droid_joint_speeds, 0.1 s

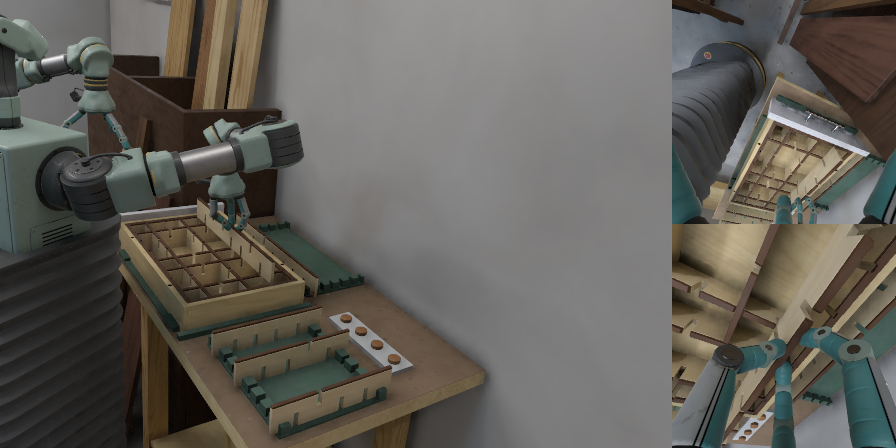R joints 109 42 -111 114 -116 95 -110, 476 -221 126, 10 -8 -99, 86 -49 13, 21, tips 0 -6 144, 22 12 148, -22 12 147. L joints 103 43 -76 108 -126 138 43, 445 210 265, 0 -1 -100, 89 45 0, 142, tips 0 109 127, 95 -55 129, -95 -55 129. Torso joints 376. Base. Camera -691 -1046 715, 85 38 -37, 44 -89 11

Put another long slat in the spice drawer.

[-0.02, 0.00, 0.00, 0.00, -0.01, -0.01, 0.01, 0.96, 0.000, 0.000, 0.000, 0.000, 0.000, 0.000, 0.000, 0.000, 0.000, 0.00, 0.00, 0.00, 0.00, 0.00, 0.00, 0.00, 0.00, 0.000, 0.000, 0.000, 0.000, 0.000, 0.000, 0.000, 0.000, 0.000, 0.000, 0.000, 0.000, 0.00]
